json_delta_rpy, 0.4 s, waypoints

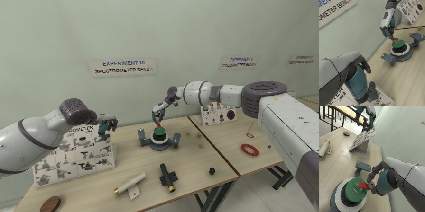R 804 -108 1057, -1 0 -100, 16 99 -1, 0, tips 6 48 153, 37 71 154, 9 55 87. L 642 196 1117, 1 0 -100, -94 34 -1, 18, tips 24 -31 133, 25 -86 135, 9 -54 93. Base. Head -9 29. Camera 142 -14 1558, 87 -13 -48, -15 -99 0

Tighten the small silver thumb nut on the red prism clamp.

{"right": {"position": {"x": -0.2, "y": 0.2, "z": 0.2}, "thumb": {"thumb_x": 11.2, "thumb_y": 2.6, "thumb_z": -0.4}, "index": {"index_x": -6.4, "index_y": -2.1, "index_z": -1.3}, "middle": {"middle_x": 0.0, "middle_y": 0.0, "middle_z": 0.1}}, "left": {"position": {"x": -0.1, "y": 0.1, "z": 0.1}, "thumb": {"thumb_x": 0.0, "thumb_y": 0.1, "thumb_z": 0.0}, "index": {"index_x": -0.1, "index_y": -0.4, "index_z": -0.1}, "middle": {"middle_x": 0.0, "middle_y": -0.1, "middle_z": 0.0}}, "base": {"forward": 0.1, "left": -0.1, "turn_left": 0.0}, "head": {"pan": -0.1, "tilt": 0.0}}
